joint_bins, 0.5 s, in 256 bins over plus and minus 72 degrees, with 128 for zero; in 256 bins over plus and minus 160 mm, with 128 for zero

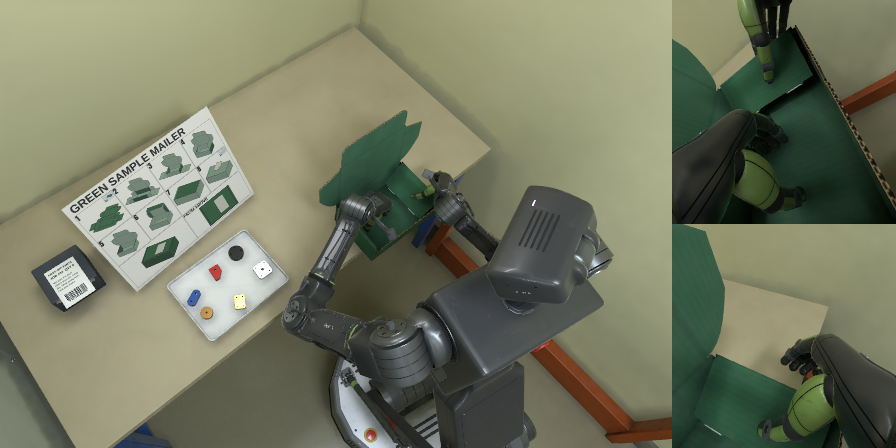R joints 4 13 -28 124 -30 -98 103, 440 -196 62, 52 17 -84, 31 -95 0, 74, tips 17 -1 124, 21 89 125, 4 89 125, -13 90 121, -27 91 108. L joints 36 19 -54 98 48 -68 -15, 426 -28 17, 1 0 -100, -35 94 0, 58, tips 15 -11 125, 21 -85 125, 4 -84 125, -12 -84 121, -28 -86 109. Torso joints 439. Base. Camera -31 475 1280, 35 -28 -89, -48 -87 8

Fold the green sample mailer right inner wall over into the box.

128 128 128 128 128 128 128 182 127 131 128 128 128 128 128 128 128 128 128 128 128 128 128 128 128 128 128 128 128 128 161 128 128 128 128 129 128 127 129 128 128 128 128 128 128 128 128 128 128 128
